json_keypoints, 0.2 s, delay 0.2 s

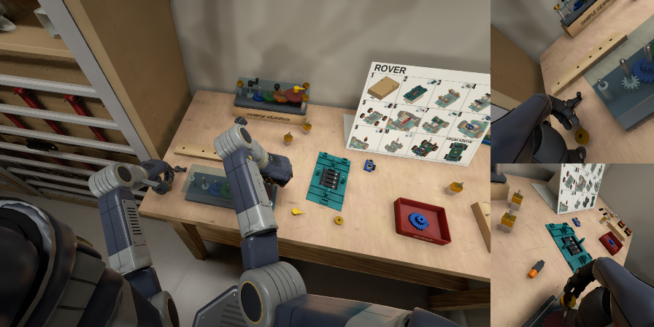R 475 7 84, 1 -1 -100, 34 -94 1, 17, tips 14 30 124, 24 62 126, 6 61 125, -10 43 56, -22 42 51. L 412 346 33, 0 0 -100, -100 1 0, 34, tips 15 -23 125, 24 -71 125, 6 -72 126, -10 -40 66, -21 -39 60. Base. Head 12 55. Camera 102 16 686, 56 12 -82, 21 -98 0
{"right": {"points": [473.5, 7.4, 204.4, 468.2, 23.8, 84.3, 480.8, -10.6, 84.6], "thumb": [14.3, 29.9, 123.8], "index": [23.6, 61.8, 125.5], "middle": [5.6, 61.4, 125.0], "ring": [-10.2, 43.4, 55.8], "little": [-22.0, 42.1, 51.0]}, "left": {"points": [411.3, 345.4, 153.3, 384.7, 345.9, 33.3, 438.4, 345.6, 33.4], "thumb": [15.0, -22.6, 124.7], "index": [24.2, -71.2, 125.3], "middle": [6.0, -71.5, 125.5], "ring": [-9.6, -40.0, 65.7], "little": [-21.4, -38.6, 59.9]}, "base": [0.0, 0.0, 0.000], "head": [0.209, 0.961]}

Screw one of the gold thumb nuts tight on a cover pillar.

{"right": {"points": [475.5, 8.1, 203.6, 467.8, 28.6, 83.5, 483.4, -13.9, 83.8], "thumb": [14.5, 25.1, 124.1], "index": [23.9, 66.9, 126.1], "middle": [5.4, 66.7, 125.6], "ring": [-10.3, 43.7, 55.5], "little": [-21.6, 42.2, 51.1]}, "left": {"points": [411.9, 345.5, 153.1, 385.1, 346.1, 33.0, 439.0, 345.8, 33.1], "thumb": [15.1, -22.7, 124.7], "index": [24.2, -71.3, 125.3], "middle": [6.0, -71.3, 125.7], "ring": [-9.6, -40.0, 65.8], "little": [-21.3, -38.6, 60.0]}, "base": [0.1, 0.0, 0.000], "head": [0.208, 0.959]}
